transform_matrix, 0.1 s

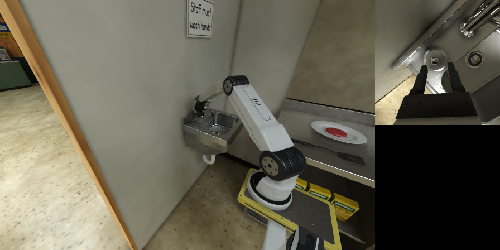R 656 -377 181, 38 -26 -89, -57 -82 0, 42. Camera 163 407 660, 51 -69 -51, -81 -59 0
matrix: 0.729 -0.573 0.376 0.656 -0.509 -0.820 -0.262 -0.377 0.458 0.000 -0.889 0.181; gripper: 0.042

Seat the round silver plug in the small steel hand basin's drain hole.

matrix: 0.729 -0.573 0.376 0.657 -0.509 -0.820 -0.262 -0.377 0.458 0.000 -0.889 0.180
